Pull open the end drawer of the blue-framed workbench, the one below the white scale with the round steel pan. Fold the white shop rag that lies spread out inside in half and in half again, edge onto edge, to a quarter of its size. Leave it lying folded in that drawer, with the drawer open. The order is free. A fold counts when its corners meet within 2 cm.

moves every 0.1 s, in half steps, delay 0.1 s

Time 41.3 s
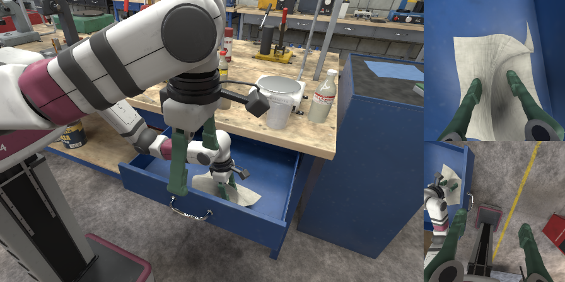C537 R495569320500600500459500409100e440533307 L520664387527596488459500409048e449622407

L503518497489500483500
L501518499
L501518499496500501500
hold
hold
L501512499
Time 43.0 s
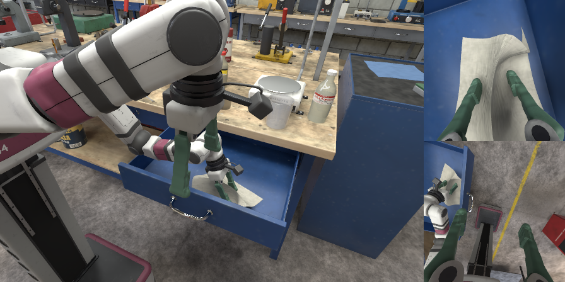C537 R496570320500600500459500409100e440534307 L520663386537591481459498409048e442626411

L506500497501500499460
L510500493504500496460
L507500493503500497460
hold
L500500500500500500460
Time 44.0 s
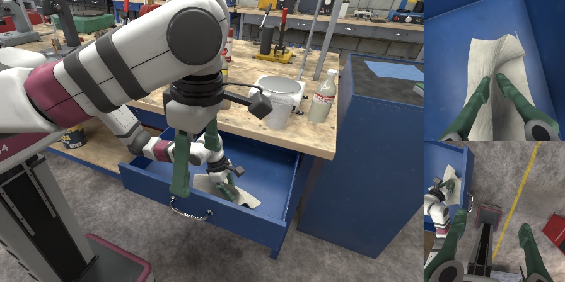C537 R496570320500600500459500409100e440534307 L522663385538591483459500409003e442626410

hold
hold
hold
hold
hold
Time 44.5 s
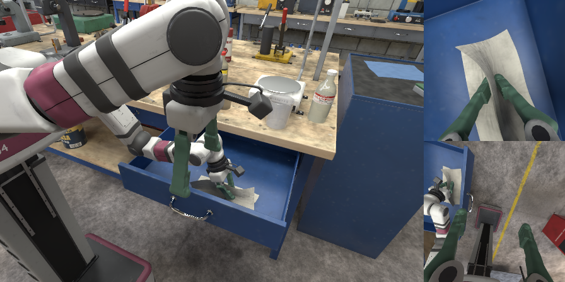C537 R496570320500600500459500409100e440534307 L522663385538591483459500409002e442626410

hold
hold
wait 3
L500500500500500500540
L500500500500500500540
L500500500500500500540
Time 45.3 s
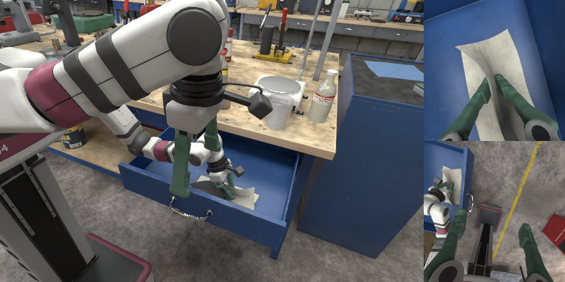C537 R496570320500600500459500409100e440534307 L522663385539591483459500409003e442626410

L500500500500500500540
L500500500500500500540
L500500500500500500540
L500498500500500500540
L500498500500500500540
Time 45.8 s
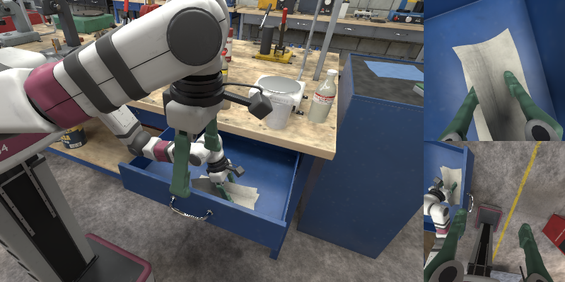C537 R496570320500600500459500409100e440534307 L522663385538591483459500409047e442626410

L500500500500500500533
hold
hold
hold
hold
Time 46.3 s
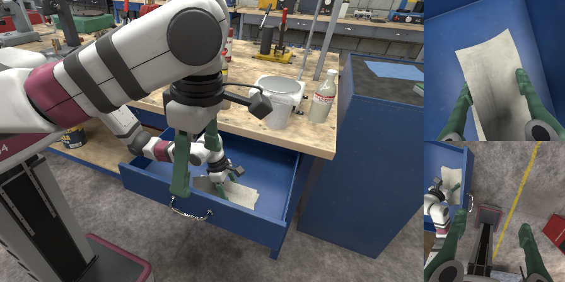C537 R496570320500600500459500409100e440534307 L522663385538591483459500409080e442626410

hold
L500504497
L500512494499502499500
L500518494
L497518497
L499516499
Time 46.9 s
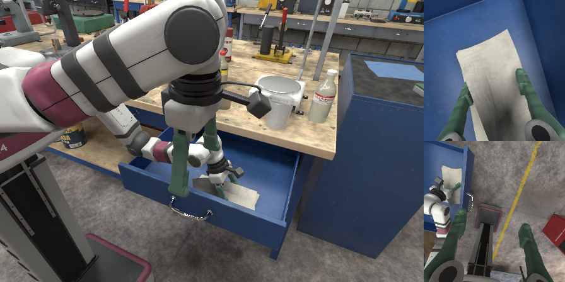C537 R495569320500600500459500409100e440534307 L522664385540590482458500409080e442626409

L497514500
L503514503500504503500
L511514511500514503500
L520512520501524501500
L525512523501528501500
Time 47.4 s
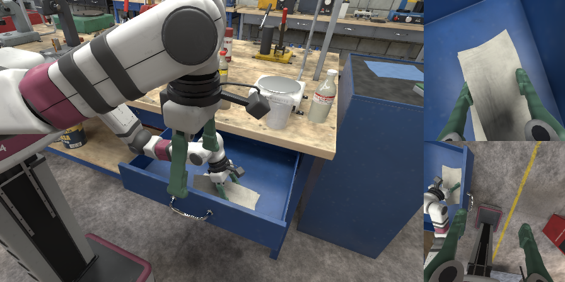C537 R495569319500600500459500409100e440534307 L524664386538590478450500414080e445624412

L524510521500528503500
L515510516501528501500
L510510510500528500500
L508510506500528500500
L507510504501528501500
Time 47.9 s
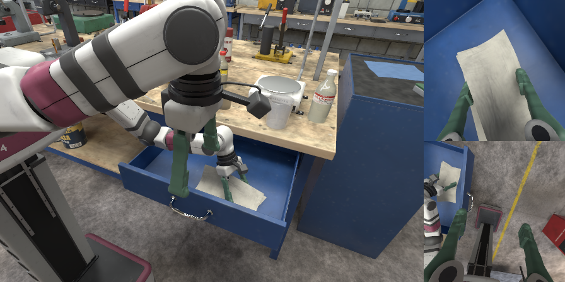C537 R495570320500600500459500409100e440534307 L528664389531590470431500428080e450620417

L507510504501528501500
L507510504501528501500
L507510504501528501500
L507510504500528500500
L507510504500528500500
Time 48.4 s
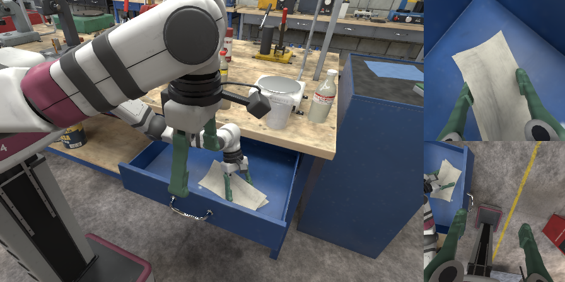C537 R495570320500600500459500409100e440534307 L529664389522590463415500448080e455616419

L506510503501528501500
L504510501501530501500
L503510500500530500500
L501510499500528500500
L501510499501528501500
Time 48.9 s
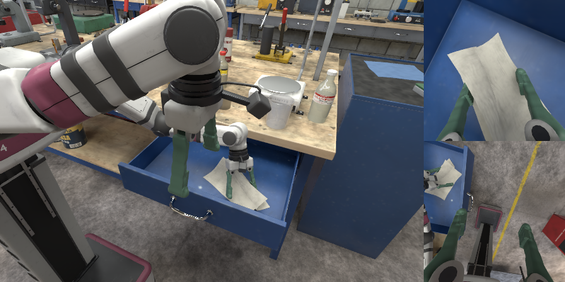C537 R495570320500600500459500409100e440534307 L531664389511590458403500474080e463610417

L500510497501528501500
L500510497501528499500
L499508496500528500500
L499508496501530501500
L499508496503530500500
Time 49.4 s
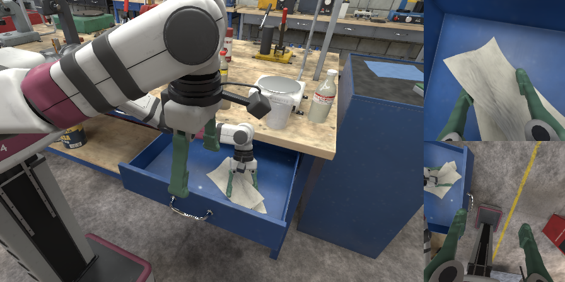C537 R495570320500600500459500409100e440534307 L531664388501590457400500497080e468604413

L499508493501528499500
L497508491500528500500
L496506496500520500500
hold
hold
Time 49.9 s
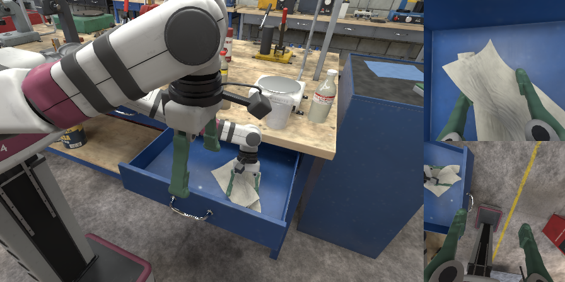C537 R495570320500600500459500409100e440534307 L530664386492590458402500519080e477592404

L499506501
hold
hold
L503496500e493512510
L501490501
hold
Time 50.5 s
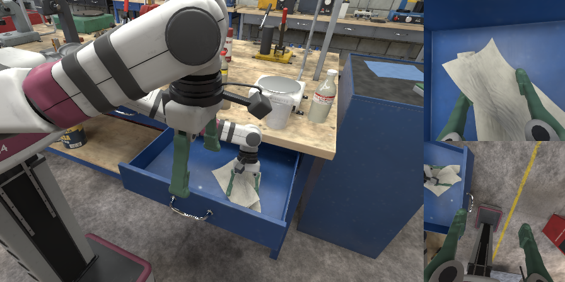C537 R496570320500600500459500409100e440534307 L530663386492590458402500519080e476593404

hold
hold
hold
hold
hold
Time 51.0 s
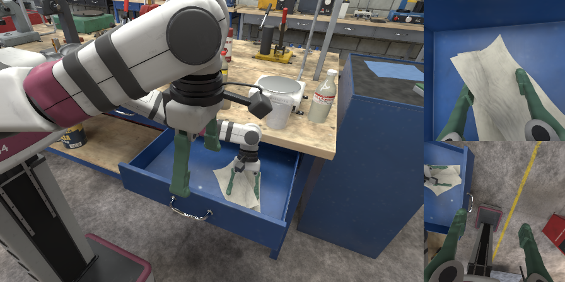C537 R496570320500600500459500409100e440534307 L530663386492590458402500519080e475595406

L499500493500492500460
L497502486503486500460
L495504483503482500460
L496502484500482500460
L497500491500490500460
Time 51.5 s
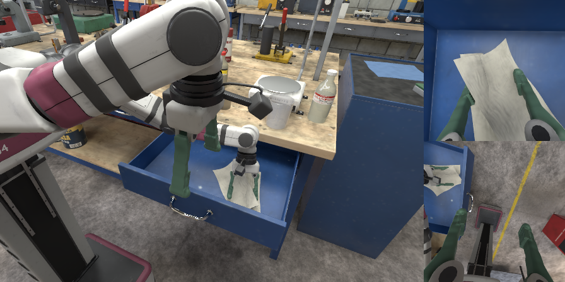C537 R496570320500600500459500409100e440534307 L530663383497591458400500507064e470603409

L499500499500498500460
L500502500499500501460
L500500500499500501460
L500498500500500500463
hold
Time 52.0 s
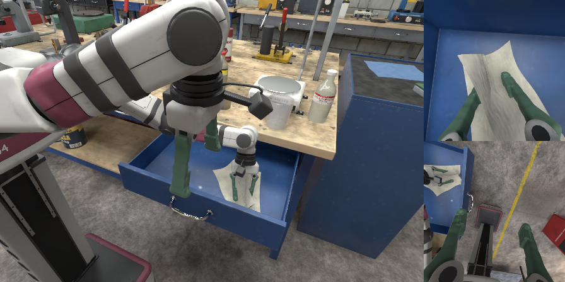C537 R496570320500600500459500409100e440534307 L530663383497591458400500506019e470603409

hold
hold
hold
hold
hold
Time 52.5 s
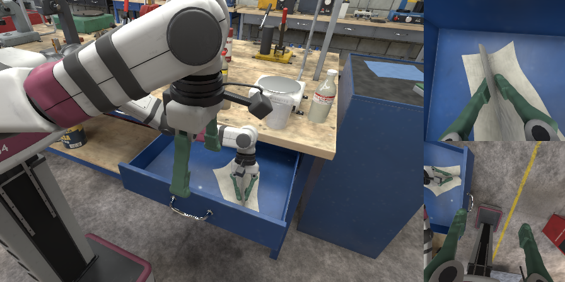C537 R496570320500600500459500409100e440534307 L530663383497591458400500506003e470603409

R500494500e499494501 L500496500
R500482500e500482500 L500482500e499484501
R500466500e499462501 L500464500e497472503
R497454500e494444506 L499454501e499464504
R497450500e493438507 L497452500e499462504
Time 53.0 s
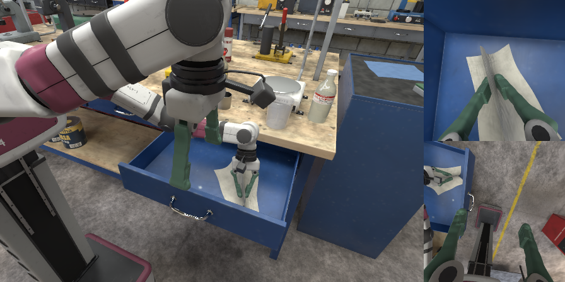C537 R496563320500600500459500409100e439526308 L530656383497591458400500506002e470598409

R500454500e496448504 L497456500e497462503
R501466499e504474496 L500466500e500458497
R501484499e510500490 L500484500e503468494
Re506508494 Le500488497
hold
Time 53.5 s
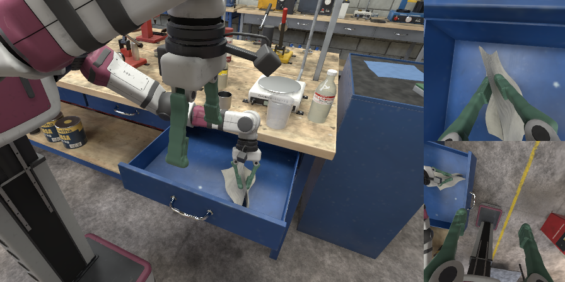C537 R496556320500600500459500409100e440520307 L530649383497591458400500506002e470589409

hold
hold
hold
hold
hold
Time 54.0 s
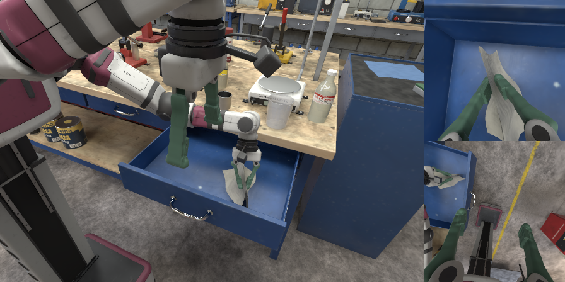C537 R496556320500600500459500409100e440520307 L530649383497591458400500506002e470589409

R500500500
hold
hold
hold
hold
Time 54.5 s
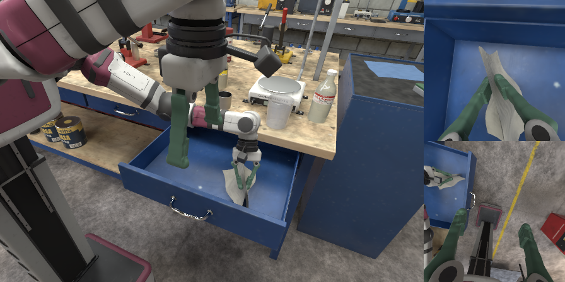C537 R496556320500600500459500409100e440520307 L530649383497591458400500506002e470589409

hold
hold
L503484503499500504500
L504468504499498507500
L506462506498498510500
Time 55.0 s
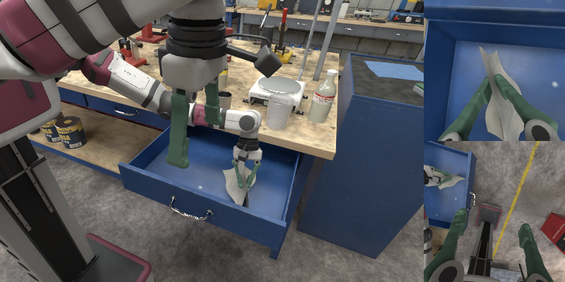C537 R496556320500600500459500409100e440520307 L530646383495590458400497505002e471587409

L503464506497500511500
L504462504497500511500
L504464504498498510500
L506464506500498511500
L506466506498500510500
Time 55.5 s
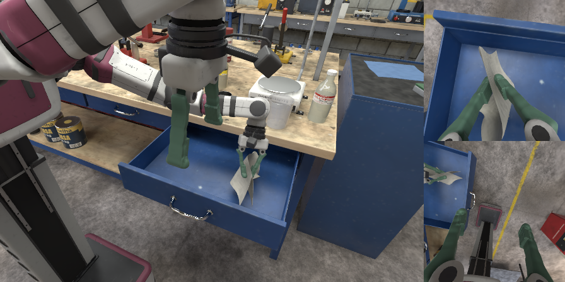C537 R496556320500600500459500409100e440520307 L532636385487589455401487504002e478577407

L503478503500500506500
L499492501
hold
hold
hold
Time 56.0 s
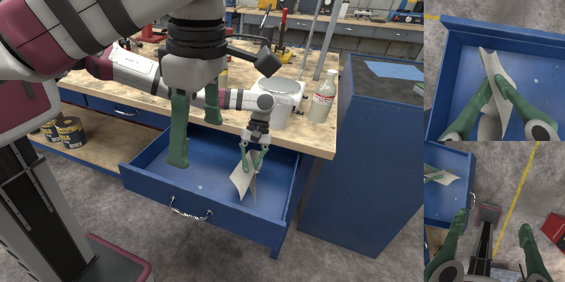C537 R496556320500600500459500409100e440520307 L532633385485588455401485504002e479573406

hold
hold
hold
hold
hold
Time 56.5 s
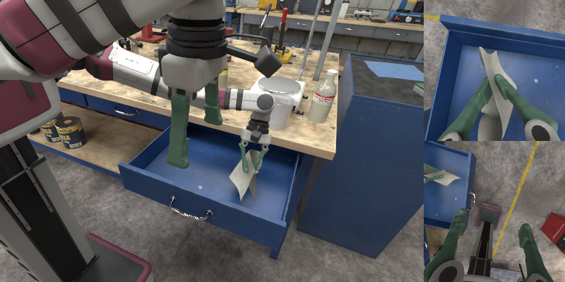C537 R496556320500600500459500409100e440520307 L532633385485588455401485504002e479573406

hold
hold
hold
hold
hold
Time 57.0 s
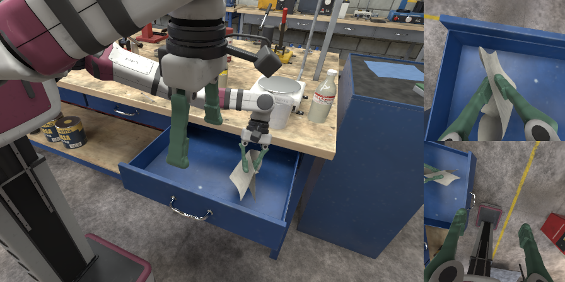C537 R496556320500600500459500409100e440520307 L532633385485588455401485504002e479573406

hold
hold
hold
hold
hold
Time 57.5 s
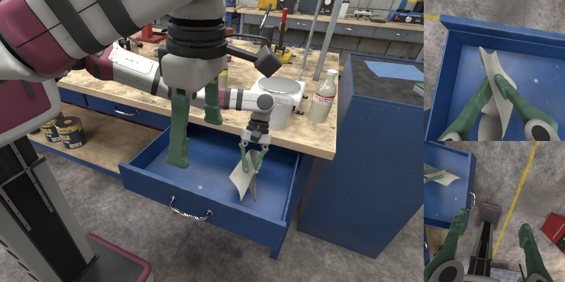C537 R496556320500600500459500409100e440520307 L532633385485588455401485504002e479573406

hold
hold
hold
hold
hold
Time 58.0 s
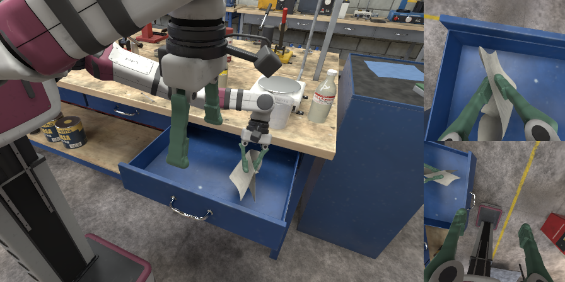C537 R496556320500600500459500409100e440520307 L532633385485588455401485504002e479573406

hold
hold
hold
L511498503499500487500
L521494507496502473500
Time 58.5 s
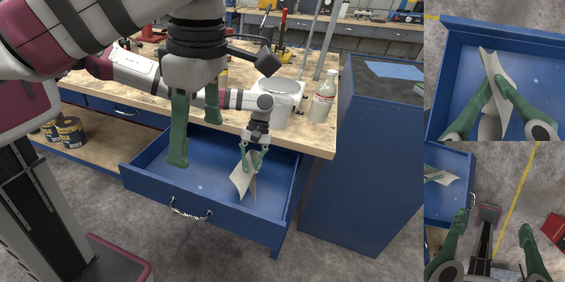C537 R496556320500600500459500409100e440520307 L532633385486588455401486504002e479573406

L523492509495504469500
L524492510493504467500
L523494509495504466500
L524494507495504466500
L525492509495504466500
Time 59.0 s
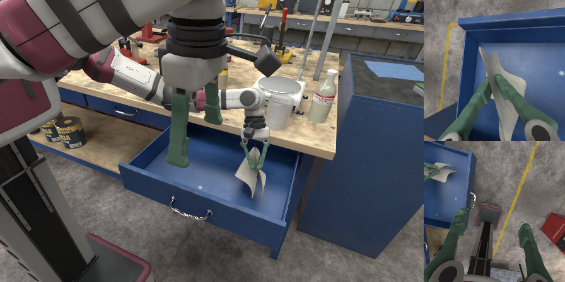C537 R496556320500600500459500409100e440520307 L539632388511587452402516508002e471585417

L525492509495504466500
L524492510498504466500
L524490510498504466500
L525490509495504466500
L524492507495504466500
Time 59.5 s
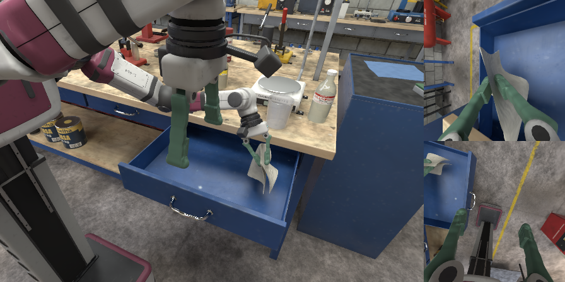C537 R496556320500600500459500409100e440520307 L546629390535578448412547511002e465591425

L523492509495504466500
L523492509495502466500
L523490509496502465500
L523490509496504467500
L514494506497502480500
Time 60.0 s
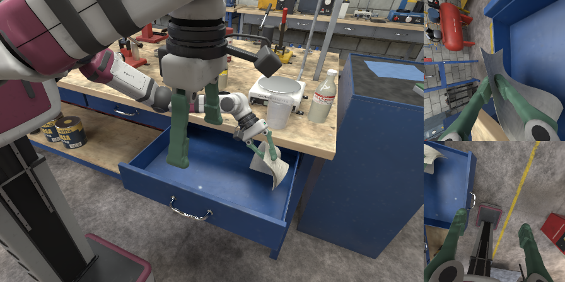C537 R496556320500600500459500409100e440520307 L553627393557559443434574511002e459594430

L506498503500500492500
hold
hold
hold
hold
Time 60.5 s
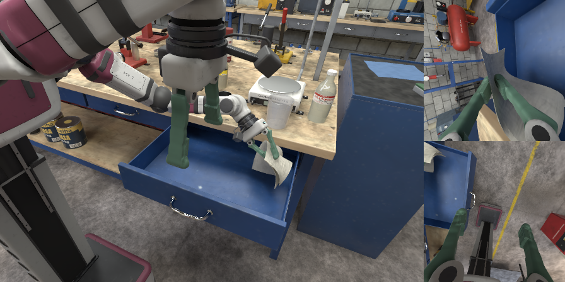C537 R496556320500600500459500409100e440520307 L554626393559557443437576511002e459595431

hold
hold
hold
hold
hold
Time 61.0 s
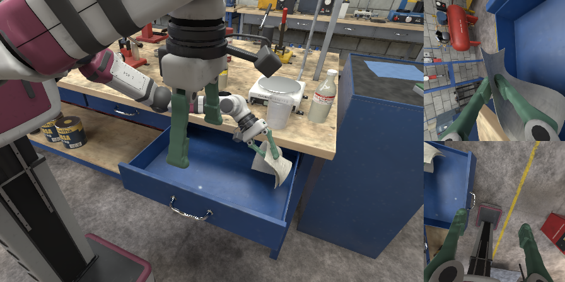C537 R496556320500600500459500409100e440520307 L554627393559557443436576511002e459595431

hold
hold
hold
hold
hold
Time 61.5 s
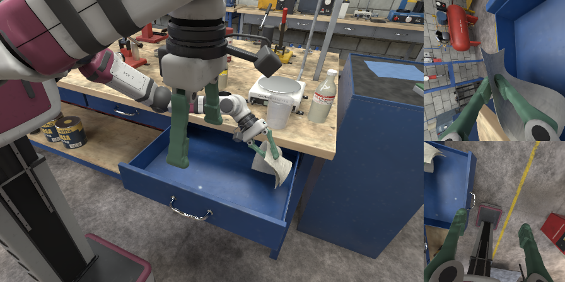C537 R496556320500600500459500409100e440520307 L554626393559557443436576511002e459595431

hold
L472526491501500499500
L444552482
L432560479503500497500
L434558481504500499500
L439554484
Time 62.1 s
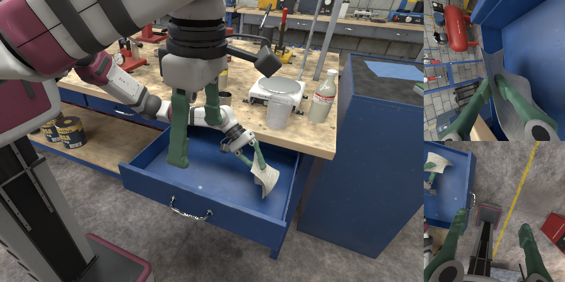C537 R495556320500600500459500409100e440520307 L541639389560558445437577513002e446605430

L444548488503500500500
L445544492504500499500
L446544494
L449540494503500500500
L451536495
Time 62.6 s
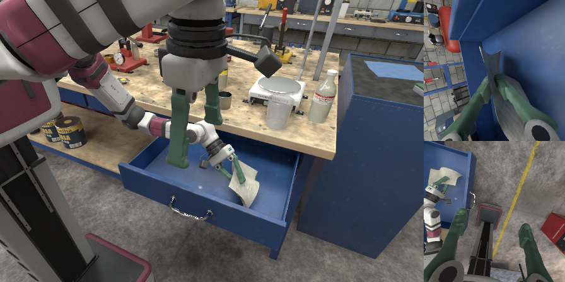C537 R496556320500600500459500409100e440520307 L526651387560560447437577515002e432613428

L453536498503500500500
L456532498503500497500
L460524497500500492500
L466518497497500486500
L470512498496502479500
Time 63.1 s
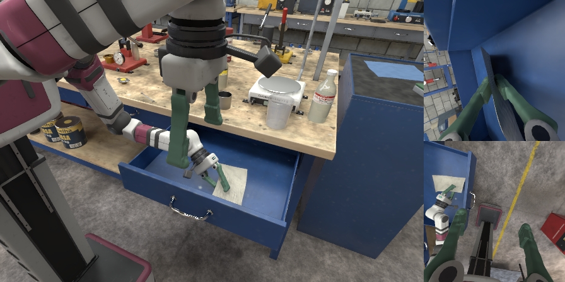C537 R496556320500600500459500409100e440520307 L515658386563558448441579516002e421616426

L473508498493502473500
L475506497492500472500
L476506498493500476500
L486504500495500486500
L496500501497500494500
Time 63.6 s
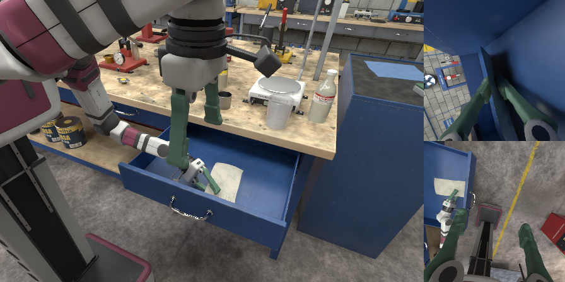C537 R496556320500600500459500409100e440520307 L508660386574539445460591511002e410617426

hold
L500500500
L501498499499498501500
L507486501490494510500
L513474504480488517500
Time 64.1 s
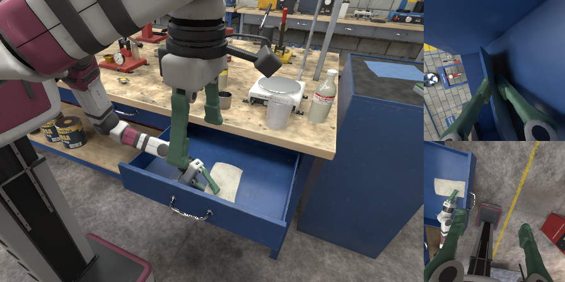C537 R496556320500600500459500409100e440520307 L508660386574538445459591509002e410617426

L515468507474486520500
L517468509473486521500
L517472509473484521500
L517476509473482518500
L517478509474482517500
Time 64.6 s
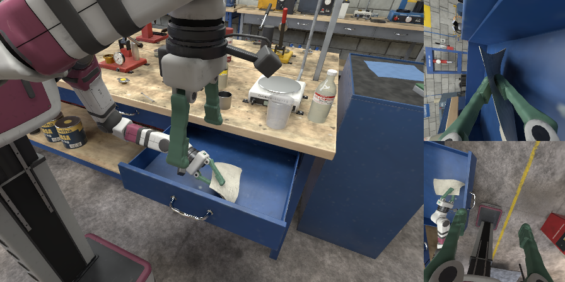C537 R496556320500600500459500409100e440520307 L513652388574539445443580481002e412616428

L517480509474482517500
L517480509473480515500
L517480509473480515500
L515482510474480517500
L517484512473480518500
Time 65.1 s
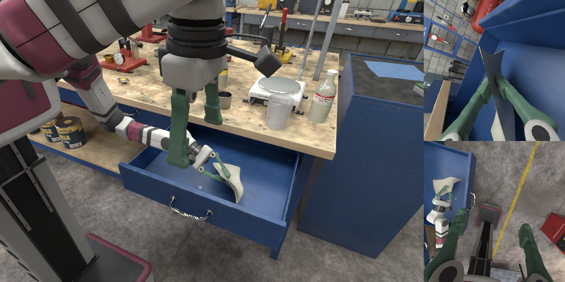C537 R496556320500600500459500409100e440520307 L518647391577538449438563452002e414616429

L518486513473480515500
L517488514473478512500
L517488514472478511500
L517488514472478511500
L515490516473478510500
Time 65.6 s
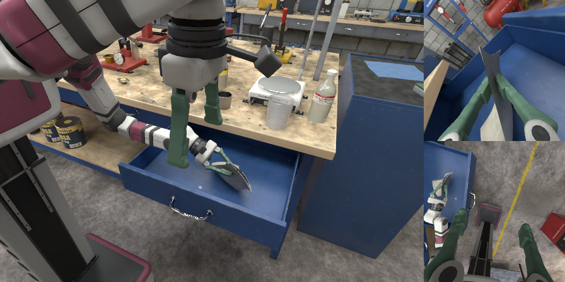C537 R496556320500600500459500409100e440520307 L522643395582536455443538427002e416615429

L515490516473478510500
L515490516472478511500
L517492517472478511500
L517494517472476508500
L515494516472476508500
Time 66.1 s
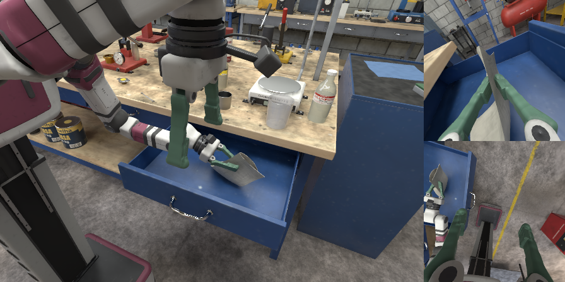C537 R496556320500600500459500409100e440520307 L527640399587533463458512410002e418615429

L513498513472478511500
L510502510472480511500
L508504511472480511500
L507506510470478512500
L507506510470478512500
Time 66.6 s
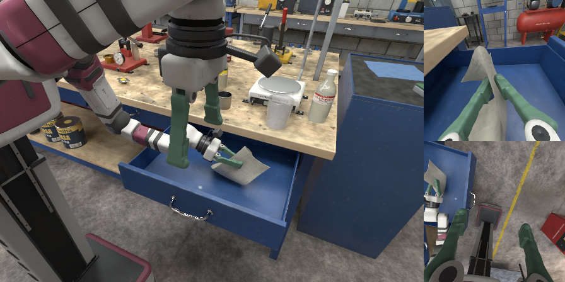C537 R496556320500600500459500409100e440520307 L530641403590534473479480404002e420616426

L507508510470480510500
L504508510472480511500
L503508509472480511500
L503512509472478511500
L500514508470478510500
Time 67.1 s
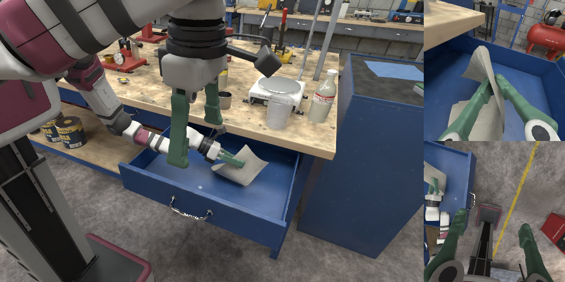C537 R496556320500600500459500409100e440520307 L531643405591537480498456410002e421616425

L494518506470480510500
L491520503470480510500
L490522504470480510500
L490522504470480512500
L489522503470480512500
